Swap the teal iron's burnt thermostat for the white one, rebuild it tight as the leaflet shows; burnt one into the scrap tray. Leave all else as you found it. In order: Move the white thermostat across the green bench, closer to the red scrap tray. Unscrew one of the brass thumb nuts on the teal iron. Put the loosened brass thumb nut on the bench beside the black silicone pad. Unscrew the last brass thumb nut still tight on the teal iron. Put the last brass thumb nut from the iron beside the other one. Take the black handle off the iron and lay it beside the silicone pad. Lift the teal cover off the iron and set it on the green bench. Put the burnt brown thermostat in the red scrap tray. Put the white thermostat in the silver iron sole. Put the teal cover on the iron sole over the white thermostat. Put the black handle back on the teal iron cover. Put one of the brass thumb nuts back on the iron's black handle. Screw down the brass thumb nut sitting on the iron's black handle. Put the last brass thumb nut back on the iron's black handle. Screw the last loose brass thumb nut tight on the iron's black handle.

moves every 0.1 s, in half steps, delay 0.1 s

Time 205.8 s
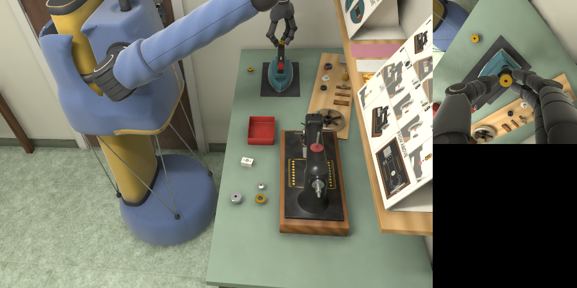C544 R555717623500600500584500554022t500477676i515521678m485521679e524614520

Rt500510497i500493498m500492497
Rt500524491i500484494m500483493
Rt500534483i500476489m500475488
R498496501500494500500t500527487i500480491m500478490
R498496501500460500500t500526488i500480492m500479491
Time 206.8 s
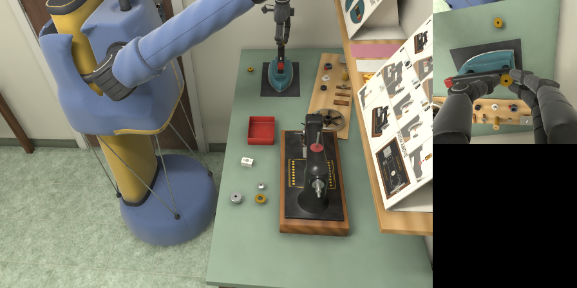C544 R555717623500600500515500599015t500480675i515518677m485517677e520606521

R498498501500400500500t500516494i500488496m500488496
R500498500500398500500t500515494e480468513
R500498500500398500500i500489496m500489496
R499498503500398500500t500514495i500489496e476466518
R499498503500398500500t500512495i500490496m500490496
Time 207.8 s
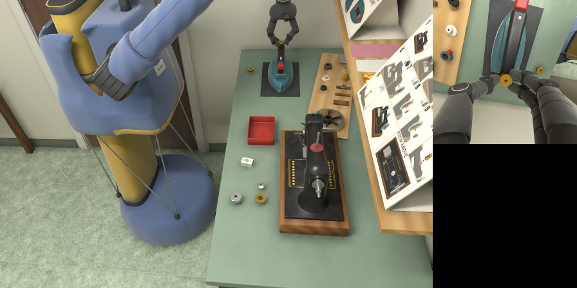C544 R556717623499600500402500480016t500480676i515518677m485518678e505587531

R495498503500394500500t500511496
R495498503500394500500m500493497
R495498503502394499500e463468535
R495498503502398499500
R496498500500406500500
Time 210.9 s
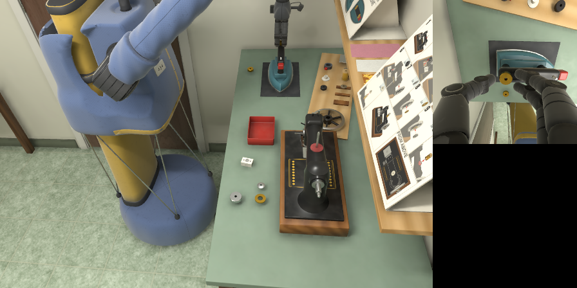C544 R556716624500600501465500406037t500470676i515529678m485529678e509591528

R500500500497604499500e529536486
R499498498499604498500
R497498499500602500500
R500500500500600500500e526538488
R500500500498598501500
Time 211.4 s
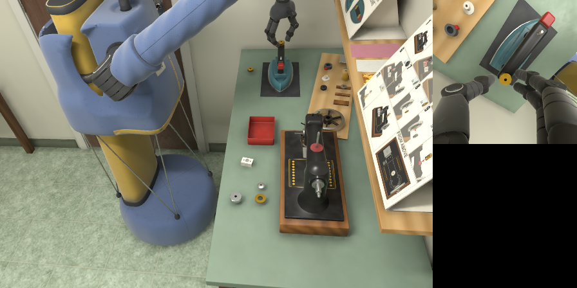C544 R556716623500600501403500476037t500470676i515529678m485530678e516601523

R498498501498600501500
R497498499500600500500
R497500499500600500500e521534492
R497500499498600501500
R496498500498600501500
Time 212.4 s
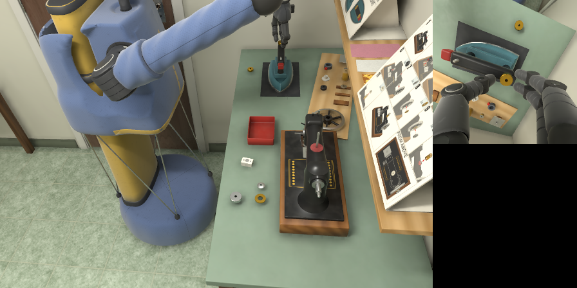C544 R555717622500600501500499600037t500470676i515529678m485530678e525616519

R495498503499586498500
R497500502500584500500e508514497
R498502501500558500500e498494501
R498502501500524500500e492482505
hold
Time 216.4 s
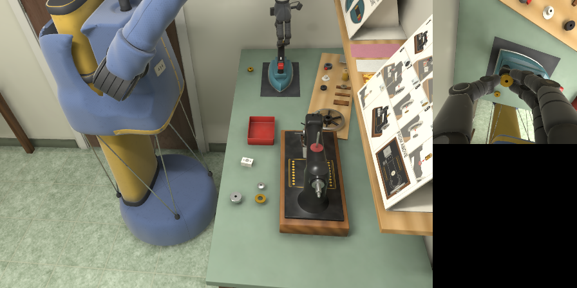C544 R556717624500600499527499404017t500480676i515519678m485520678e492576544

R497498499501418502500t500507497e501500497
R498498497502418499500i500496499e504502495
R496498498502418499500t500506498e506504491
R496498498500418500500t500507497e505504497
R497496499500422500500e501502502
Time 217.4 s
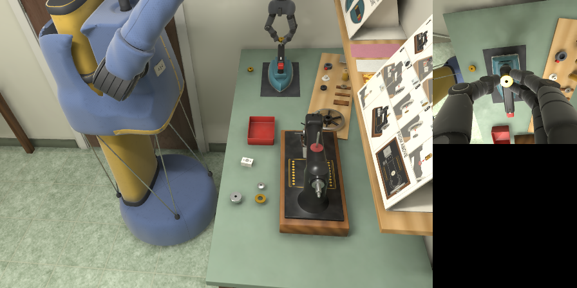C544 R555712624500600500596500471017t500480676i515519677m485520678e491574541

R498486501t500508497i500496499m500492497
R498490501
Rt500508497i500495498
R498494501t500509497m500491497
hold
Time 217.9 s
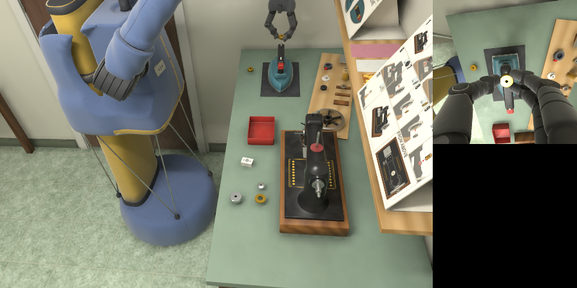C544 R555710624500600500596500470016t500480676i515519677m485520678e490573541

Ri500495499
hold
R497498502500502500500
R486498509500514500500
R471498518500532500500
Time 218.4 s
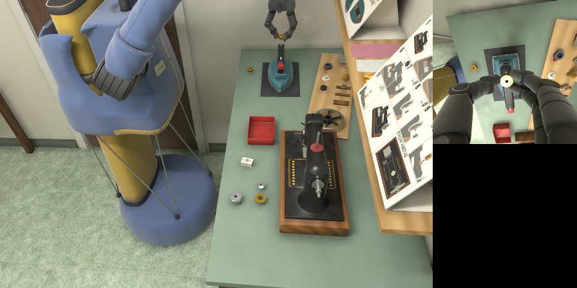C544 R554710624500600500594500466016t500480676i515519678m485520678e490573541

R455498531500550500500
R443498536500564500500
R434502542498576501500t500510497i500494498m500490497
R431506544498582501500t500510496m500490496
R432514546500586500500
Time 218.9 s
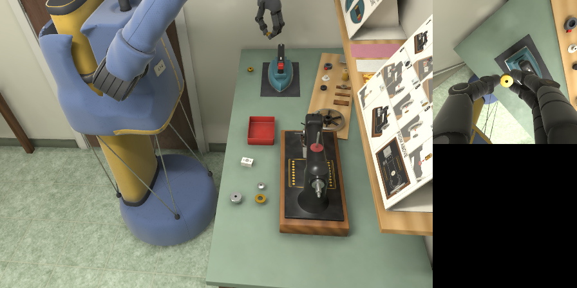C544 R539711634500600500557500418016t500481676i515519678m485520678e495578539

R439520541500590500500t500509497
R448530533500592500500m500491497e541542509
R455540526500590500500m500490497
R463552521498590501500m500491497
R475562516498590501500
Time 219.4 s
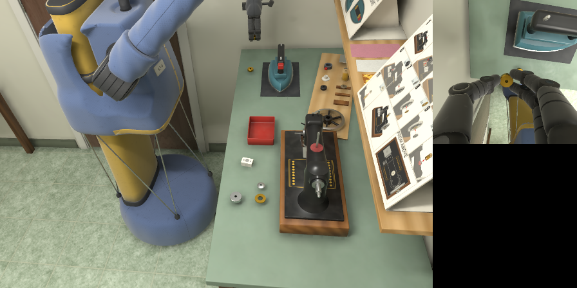C544 R526720642500600500477500403016t500480676i515519678m485520678e506590541

R485572510500588500500
R490580506500588500500t500508497i500495498e555578505
R495582503500584500500m500492497e549578507
R499576503500578500500e544574505
R498562501500566500500
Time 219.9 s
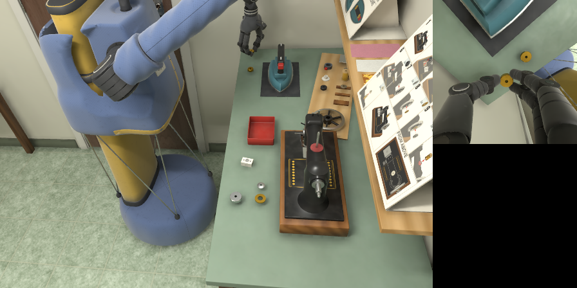C544 R524742644499600500414499448016t500480676i515519677m485520678e520610543

R500546500499550498500m500491497
R499532498501534497500
R497522499501522497500t500509497
R497512499500514500500t500508497i500496499m500492497
R498506501500508500500t500506498i500497499m500493498
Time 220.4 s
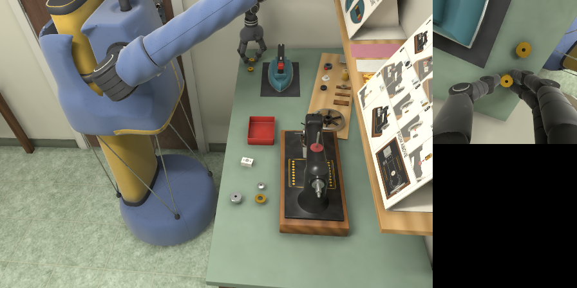C544 R524751644499600500403499477016t500480676i515519677m485520678e525619544

R500502500500506500500
Rt500507498i500496499
R498502501t500508497i500495498m500491497
Rt500509497i500494498m500490497
hold
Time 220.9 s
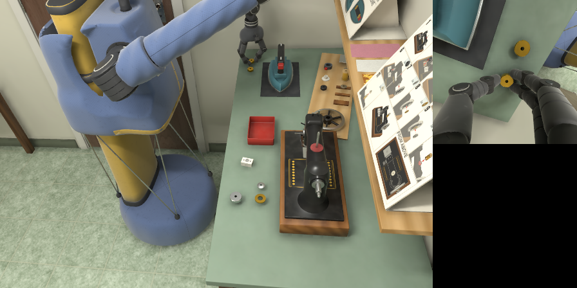C544 R524751644499600500402499480016t500481676i515519677m485520678e525620544

hold
Rt500506498i500496499m500494498
Rt500501500i500499500m500499500
Rt500499500i500501500m500501500
R498500501500500500500t500497500i500503500m500503500
Rt500496500i500504500m500504500
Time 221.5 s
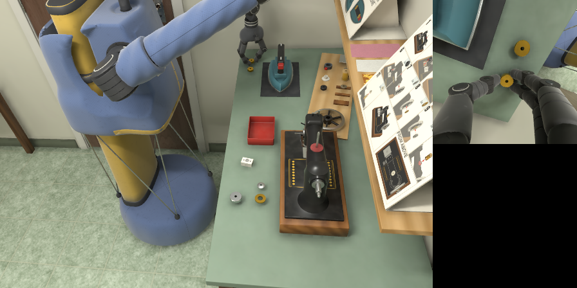C544 R524751644499600500402500480019t500479676i515520678m485521678e525620544

Rt500493500i500507500m500507500
R499500498t500482500i500517500m500516500
Rt500479500i500520500m500520500
Rt500480500i500519500m500518500
Ri500513500m500513500
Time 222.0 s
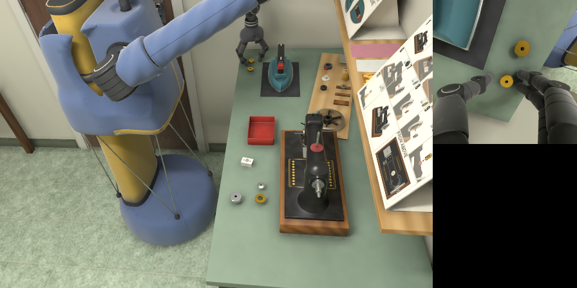C544 R525751644499600500402499480060t500458676i515540677m485540678e525620544

R498500501499500498500t500501501i500508500m500507500
Rt500506501i500504500m500503500
R496498500t500507500i500501500m500501500
Ri500498501m500498501
R497490499t500503500i500496501m500496501
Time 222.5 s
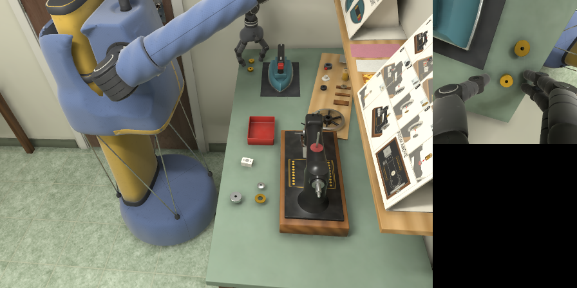C544 R524751644500600500402500480063t500460676i515546678m485545678e525620544

R498474501500502500500i500496500m500496500
R498454501i500495500m500495500
R498434501500504500500i500495500m500495500
R499416498500506500500t500502500i500499500m500499500e479454482
R500402496500506500500t500517496i500488498m500488498e472444478
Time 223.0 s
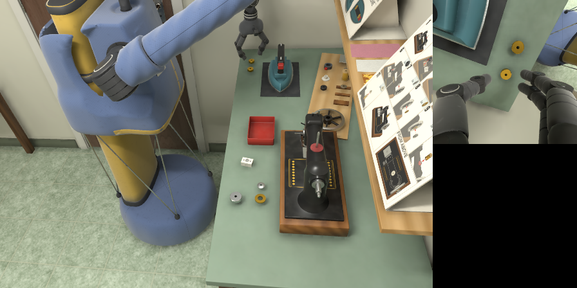C544 R524737644500600500401500484055t500462677i515540678m485539678e522612541

R502394492500506500500t500499500i500498500m500499500e470442474
R514392481500508500500e470446467
R532400465498510501500e473452458
R546422449499510503500e478464447
R560446434498510501500t500499500
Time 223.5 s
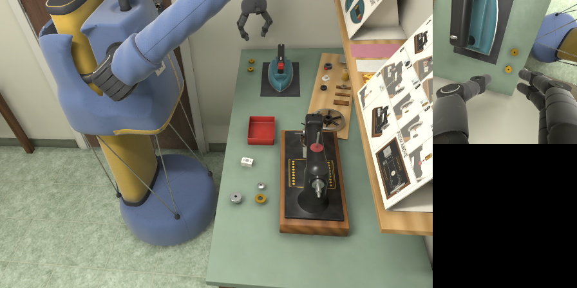C544 R531711636500600500400500491054t500461677i515537678m485537678e514598530

R569470423500508500500
R571486422500508500500
R567494422500508500500
R555496434497506499500
R542498450497504499500
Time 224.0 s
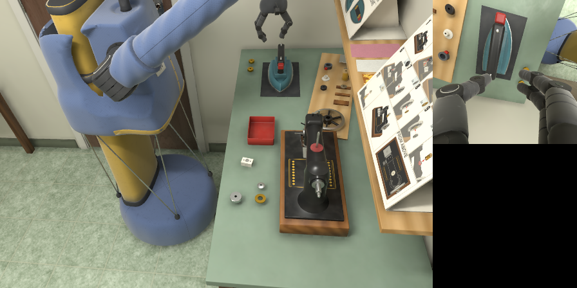C544 R549707616499600501400499498054t500461676i515537678m485537678e513597514

R531498466499504498500
R523502473
R515506483499502498500e500500493
R509512492
R505512497499502498500
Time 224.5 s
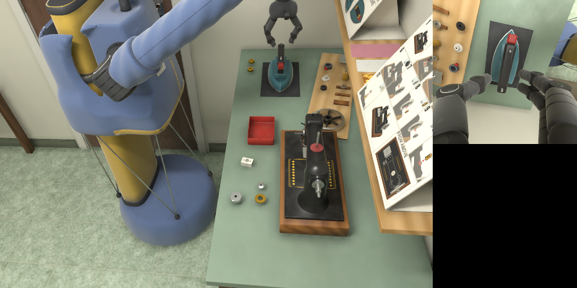C544 R555709609500600501400500501054t500461676i515537678m485537678e513597509

R502512499
R498506501
R497504502
hold
hold
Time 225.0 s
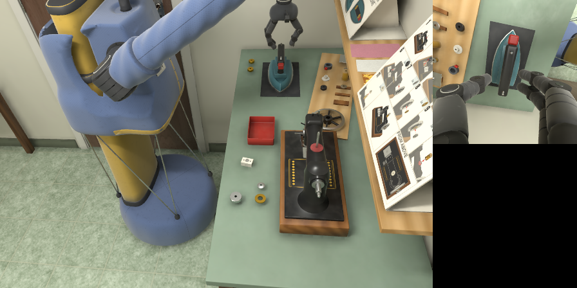C544 R555711609500600500400500501054t500461676i515537678m485537678e514599509

hold
R497506502500508500500
R493514504500516500500
R493518504500516500500
R494518506500512500500
R494518506500508500500
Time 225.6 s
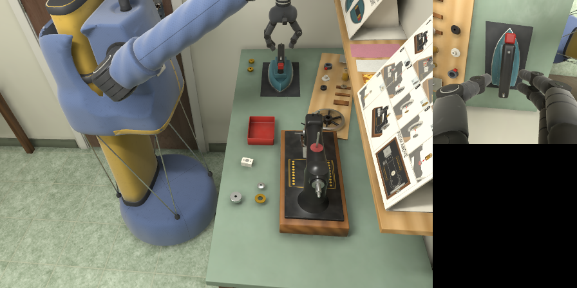C544 R554714609500600500401500511054t500461676i515537678m485537678e516602509

R496518505
R498522501
R498528501
R498526501
R499520503
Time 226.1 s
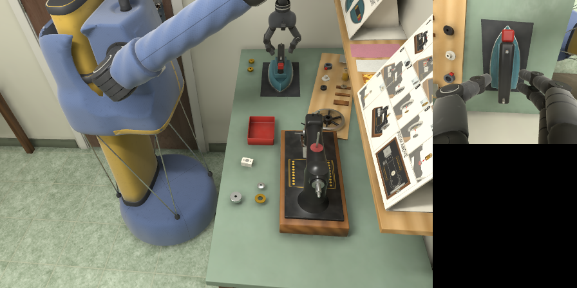C544 R554721609500600500401500513054t500461676i515537678m485537678e519606509

R498514504
R498508504
R497504502
R498502501
hold
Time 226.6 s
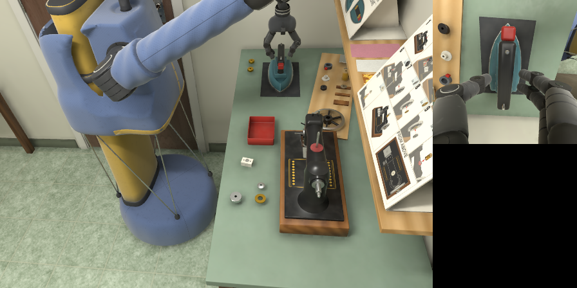C544 R554724609500600500401500513054t500461676i515537678m485537678e520608509

R499498503
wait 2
Rt500504500i500496500m500496500
Rt500512500i500488500m500488500
Rt500512500m500488500
Rt500504500i500498500m500498500
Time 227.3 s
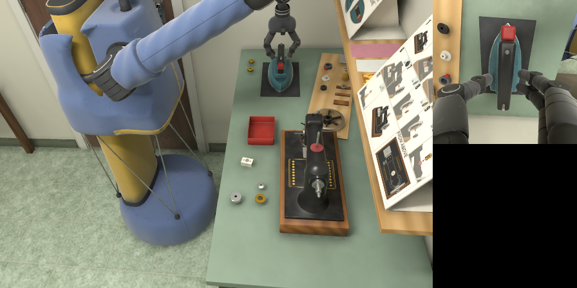C544 R554724610500600500401500513040t500468677i515531678m485530678e520608509

Rt500510497i500492498m500492498
Rt500503500i500497500m500497500
Rt500509497i500493498m500493498
Rt500521492i500485495m500484495
Rt500529486i500478491m500478491
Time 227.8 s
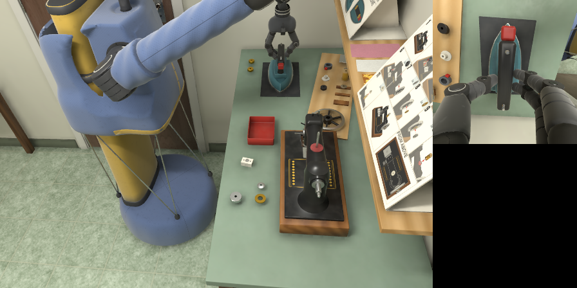C544 R554724610500600500401500513026t500476675i515524677m485524677e520608509

Rt500525488i500480492m500479492
R497496502t500525489i500479493
R497484502t500523490i500480493m500480493
R497466502
R497446502t500523491i500481494e481468503
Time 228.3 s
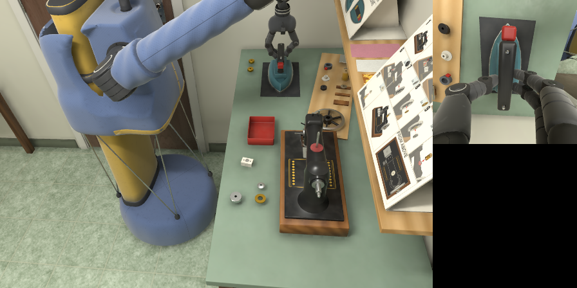C544 R554721610500600501401500513024t500477675i515524677m485524677e519606509

R498434501t500522491i500482494m500481494
R498430501m500482494
R498434501t500520491i500483494m500483494e468452509
R498444501498500501500t500519493i500484495e459444517
R498454501t500518493i500485495m500484495e468458513
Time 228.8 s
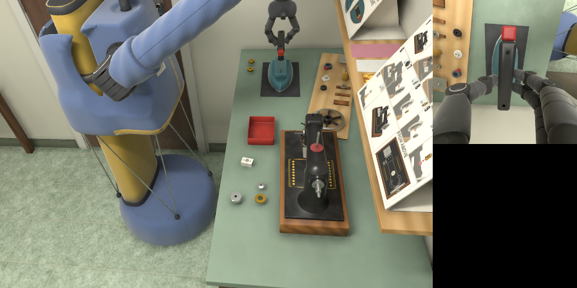C544 R554705609500600500401500513024t500477675i515524677m485524677e510593510

R498470501m500485495e484482505
R501480502t500518493i500486495e494492502
Rt500517494e498498501
Ri500486496m500486496
Ri500487496
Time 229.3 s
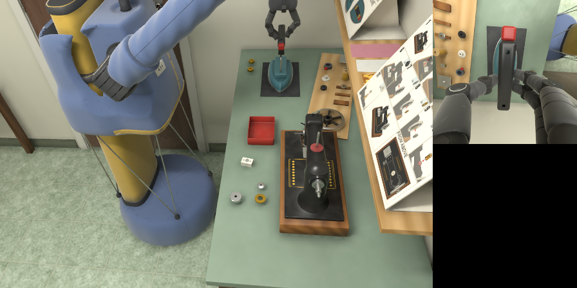C544 R554701609500600500401500513024t500477675i515524677m485524677e508590511

R497496502
Rt500515494m500487496
Rt500514495i500488496
R490498499t500513495i500489496m500488496
R476500492
R456498483i500489497
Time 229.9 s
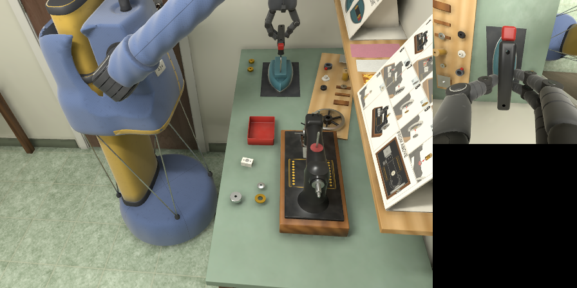C544 R552701609500600500401500513025t500477676i515524677m485524678e507590510

R441496474
R425496467
R413498460e483494440
R407508457e483496440
R403522460t500512496m500489497e492506443
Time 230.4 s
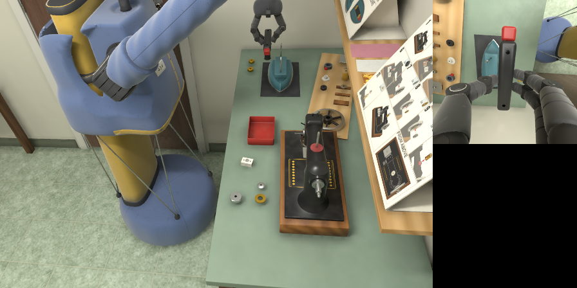C544 R534701600501600500401501513025t500477676i515524678m485524678e503588495

R414544465i500490497e507522455
R432568475e521534470
R455586486m500490497e533546489
R477596493e544556503
R489594498t500511496i500491497e546558509
